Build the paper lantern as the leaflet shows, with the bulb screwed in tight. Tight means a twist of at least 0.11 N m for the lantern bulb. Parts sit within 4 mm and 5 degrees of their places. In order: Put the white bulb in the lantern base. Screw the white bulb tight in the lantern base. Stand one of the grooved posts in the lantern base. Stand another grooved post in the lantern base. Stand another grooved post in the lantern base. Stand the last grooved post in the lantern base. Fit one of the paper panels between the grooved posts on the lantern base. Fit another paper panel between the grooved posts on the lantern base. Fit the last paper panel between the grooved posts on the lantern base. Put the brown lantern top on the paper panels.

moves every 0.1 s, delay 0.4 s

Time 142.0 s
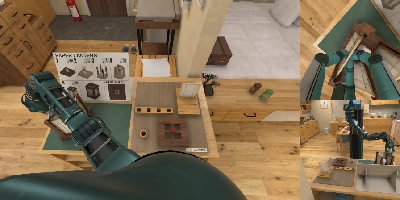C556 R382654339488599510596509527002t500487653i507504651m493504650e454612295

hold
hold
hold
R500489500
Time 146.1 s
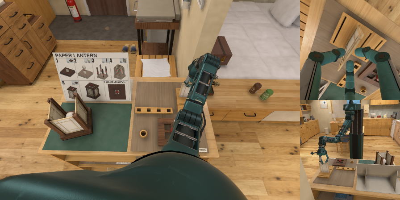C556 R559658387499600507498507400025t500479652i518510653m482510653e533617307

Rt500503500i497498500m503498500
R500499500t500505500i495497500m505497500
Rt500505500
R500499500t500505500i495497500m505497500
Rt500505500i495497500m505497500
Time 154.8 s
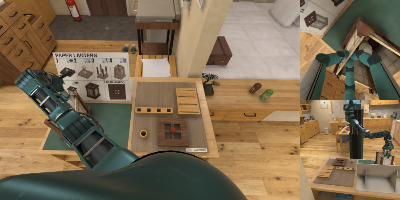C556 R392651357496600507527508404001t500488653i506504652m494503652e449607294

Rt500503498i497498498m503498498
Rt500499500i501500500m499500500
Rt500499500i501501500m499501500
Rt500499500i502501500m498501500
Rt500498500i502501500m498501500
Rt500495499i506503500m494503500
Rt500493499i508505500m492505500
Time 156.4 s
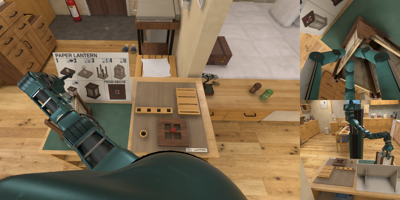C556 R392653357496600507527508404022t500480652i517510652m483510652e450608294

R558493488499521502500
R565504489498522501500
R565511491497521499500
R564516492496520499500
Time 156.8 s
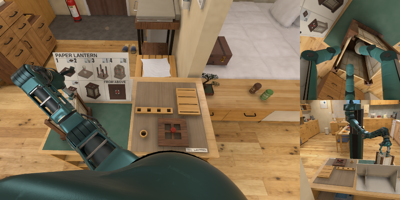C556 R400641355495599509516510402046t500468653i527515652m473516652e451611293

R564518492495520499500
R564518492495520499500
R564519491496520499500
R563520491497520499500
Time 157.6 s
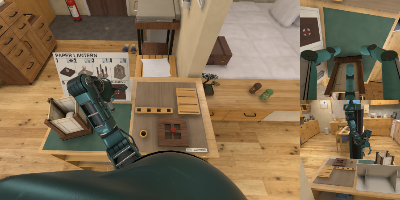C556 R453650347497600504457502410048t500468653i528516652m472516652e476633287

R562520489499519499500
R561520488499519499500
R561519488499519499500
R561520487499519499500
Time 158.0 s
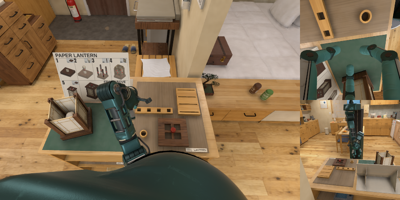C556 R479658342498600501433500426048t500468653i528516652m472516652e489640281

R560521487500519499500
R558521487500519499500
R552521487500518499500
R536520491500513499500
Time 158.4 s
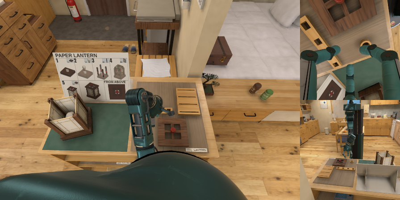C556 R506667337499600500415499447048t500468653i528516652m472516652e500644274

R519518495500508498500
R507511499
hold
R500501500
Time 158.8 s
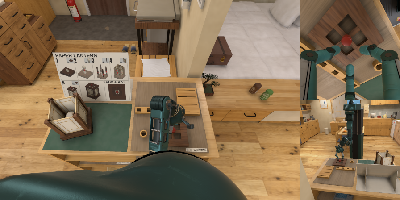C556 R529676332499600500404498471048t500468653i528516652m472516652e507646268

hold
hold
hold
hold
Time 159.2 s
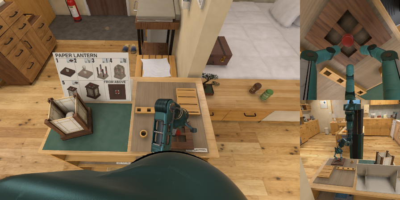C556 R532680331500600500403500476048t500468653i528516652m472516652e508646266

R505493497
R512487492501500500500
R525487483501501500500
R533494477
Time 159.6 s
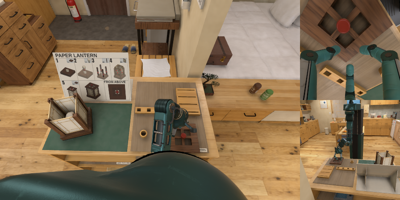C556 R532680331500600500403500476048t500468653i528516652m472516652e508646266

R527505482
R514514491499499500500
R505512498
hold
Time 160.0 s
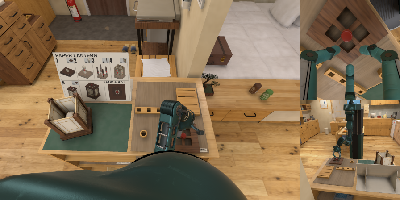C556 R539676326500600501403500476048t500468653i528516652m472516652e509647264

hold
hold
R500507500
R500514500
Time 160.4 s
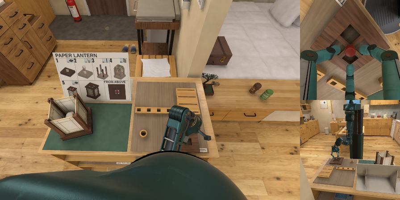C556 R545680323500600500403500475048t500468653i528516652m472516652e510647261

R500517500
R500515500
R500510500
hold
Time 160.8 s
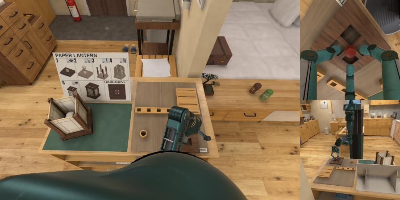C556 R545681323500600500403500476048t500468653i528516652m472516652e510647260

hold
hold
R499499500t500506500i496498500m504498500
Rt500511500i491495500m509495500
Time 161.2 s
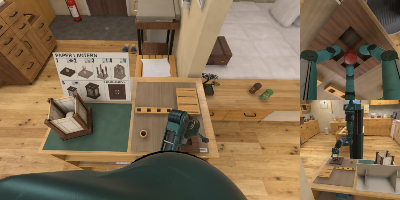C556 R545687323500600500403500476048t500468653i528516652m472516652e509648258

Rt500512500i490494500m510494500
Rt500512500i490494500m510494500
Rt500505500i490494500m510494500
Rt500502498i498499498m502499498
Rt500506496i492496495m507496495
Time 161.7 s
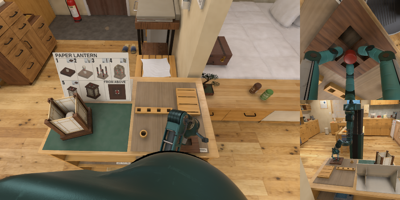C556 R545686323500600500403500476034t500476653i522513652m477513652e509648258

R500500501t500511494i487492491m512493492
R500493501t500512494i486492491m514492492
R500487500t500511495i486492492
R500484500t500511495
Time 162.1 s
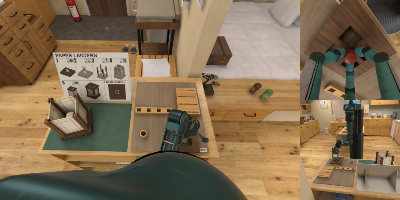C556 R545686323500600500403500476024t500480653i518510653m482510653e509648258

R500484500
R500489500
hold
hold
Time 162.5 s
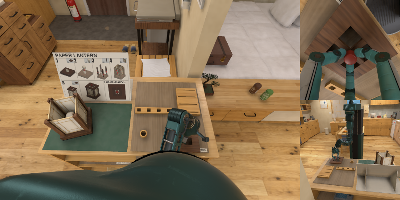C556 R545683323500600500403500475022t500482652i517510651m483510651e509648259

hold
R492494502500496500500
R482487505501492501500
R467481509501486501500
R454477512501481501500
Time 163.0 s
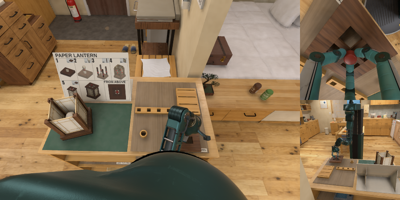C556 R545680323500600500403500476022t500482652i517510651m483510651e510647260

R447475514501478501500
R445475514501477502500
R443475513501477502500
R443475512501477503500
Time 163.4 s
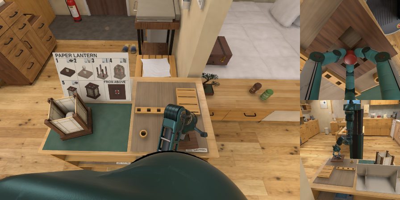C556 R537675325499600501406500465022t500482652i517510651m483510651e508647261

R443475511501478503500
R443475511502478503500
R442476511502478504500
R441476510502479505500
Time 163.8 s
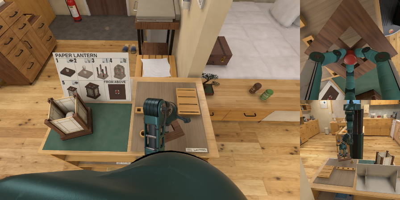C556 R514665330498600502423500437022t500482652i517510651m483510651e505647265

R442476510501479505500
R442476509501479504500
R441476509501479504500
R441478508501480504500
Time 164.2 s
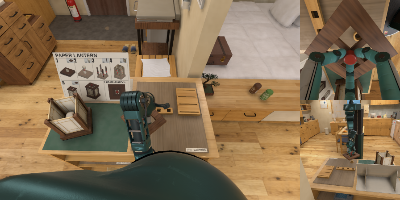C556 R490655335494600503447499415022t500482652i517510651m483510651e498644274

R441479507501480503500
R440481506501480502500
R439483505501480501500
R438485505501481500500
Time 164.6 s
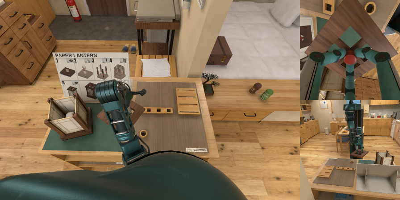C556 R465645339488599501475498403022t500482652i517510651m483510651e487638283

R437487505501481498500
R437489505502481496500
R436493504503480495500
R438496504504480495500
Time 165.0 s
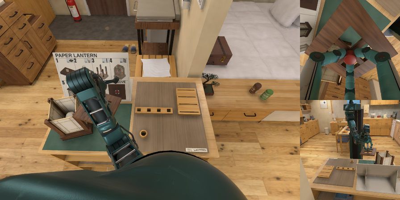C556 R439637341486599498505499400022t500482652i517510651m483510651e474630290

R448500503504483496500
R461504502503487497500
R480510501502493499500
R494513501
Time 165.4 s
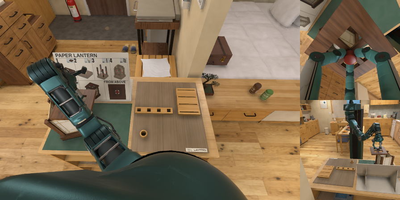C556 R413633343493600497533499405022t500481652i517510651m483510651e459618293

R501510501
hold
R501500500
hold
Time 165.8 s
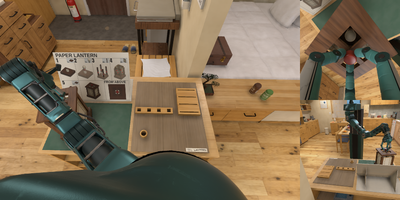C556 R396635343499600500550500414022t500481652i517510651m483510651e450610292

hold
hold
R502501500
R502502500
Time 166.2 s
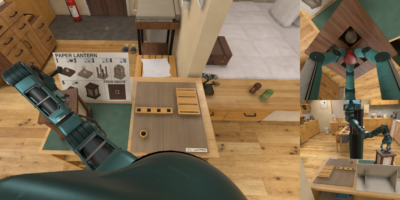C556 R395638344498600500550501414022t500481652i517510651m483510651e451611292

R501503500i487491493m514491492
R500503500
R501504500
R501504500
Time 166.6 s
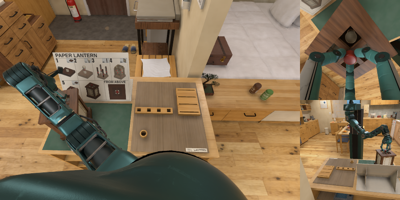C556 R396638344498600500550501414022t500481652i517510651m483510651e451612291

hold
R500501499
hold
hold
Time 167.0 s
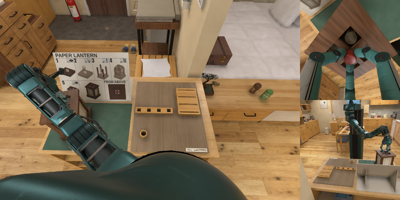C556 R396640344498600500550501414022t500481652i517510651m483510651e452612291

hold
R501502500500499500500
R501504499
R501504499
hold
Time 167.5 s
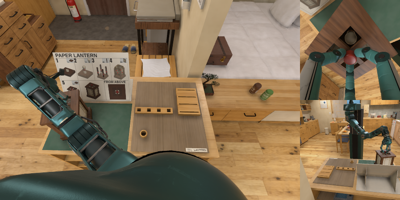C556 R396641344498600500550501414022t500481652i517510651m483510651e452613291

R500500500
hold
hold
R500501500t500506498i493495497m507495497
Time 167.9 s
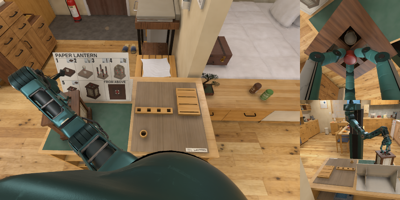C556 R396642343498600500551501414022t500481652i517510651m483510651e452614291

Rt500499500i499500500m501500500
Ri501500500m499500500
Rt500499500i501501500m499501500
Rt500498500i502501500m498501500
Rt500497500i502501500m498501500
Rt500490500i508504500m492504500
Rt500486500i512507500m489507500
hold
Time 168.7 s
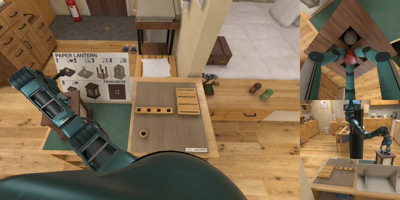C556 R396642344498600500551501414026t500480652i518511652m481511652e452614291

hold
hold
hold
hold
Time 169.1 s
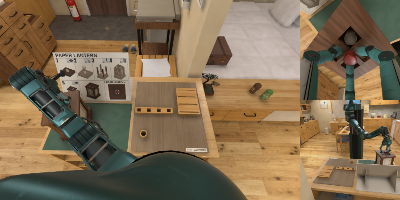C556 R396642343498600500551501414043t500470652i525515652m474515652e452614291

hold
R500491500
R501481501
R502469507501501500500
R505463514500502500500
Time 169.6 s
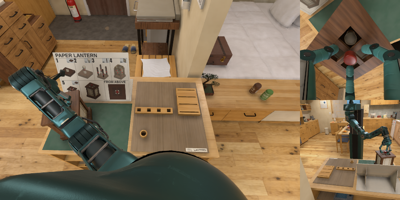C556 R396642343498600500551501414055t500464652i531518652m469518652e452614291

R509462525500504500500
R512466533500506500500
R512468536500507500500
R512470534500506500500
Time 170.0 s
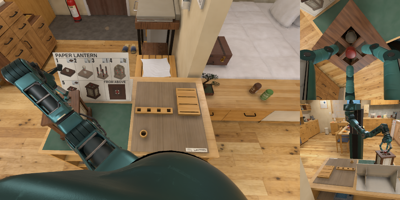C556 R396633345498600501550502414056t500464652i531518652m469518652e451610293

R510476526500505500500
R507483518
R503491509501502500500
R501497503
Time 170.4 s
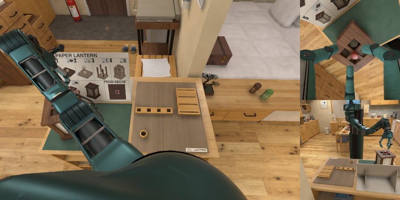C556 R401618359498600501543501410056t500464652i531518652m469518652e449598302

hold
hold
hold
hold
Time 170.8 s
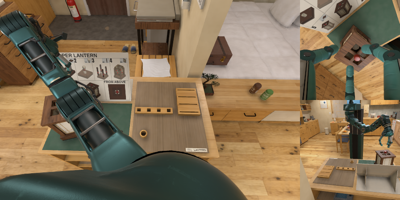C556 R403612366498600501539502408056t500464652i531518652m469518652e450589307

hold
hold
hold
hold
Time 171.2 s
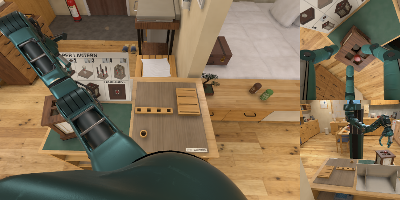C556 R403612366498600501539502408056t500464652i531518652m469518652e450589307

hold
hold
hold
hold
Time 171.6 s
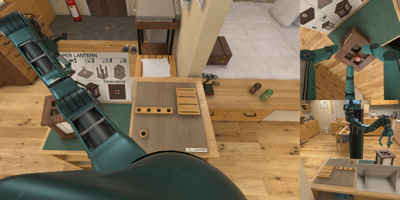C556 R403612366498600501539502408056t500464652i531518652m469518652e450589307

done
